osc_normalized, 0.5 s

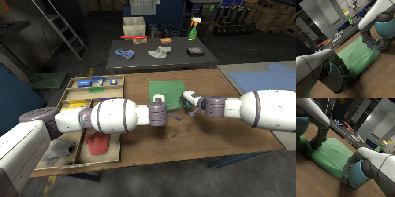R 606 -281 825, 21 0 -98, 96 17 21, 2, tips 24 51 150, 30 73 153, 6 72 153. L 595 -110 826, 21 0 -98, -96 17 -21, 20, tips 22 -36 154, 30 -77 155, 6 -76 155. Base. Head -6 50. Camera 202 -7 1410, 63 -6 -77, -10 -100 0

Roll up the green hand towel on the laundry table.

[0.020, -0.005, 0.009, -0.004, -0.150, -0.001, 1.00, 0.001, 0.022, -0.004, -0.002, -0.015, 0.002, 0.005, -0.009, 0.004, 0.023, 0.002, 0.013, 0.007, -0.146, -0.002, 1.00, 0.001, -0.049, 0.001, 0.001, 0.035, 0.005, 0.000, 0.043, 0.001, 0.000, 0.000, 0.000, 0.000, 0.000]
